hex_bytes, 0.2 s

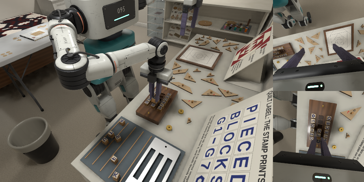R 66 519 520, 0 100 0, 84 0 -55, 18. L 286 349 904, 0 100 0, 63 0 77, 128. Base. Camera 1387, -3 67 74, 100 4 0

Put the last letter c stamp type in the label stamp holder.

9837F18078018017EBEBD800800800800800800000800800800
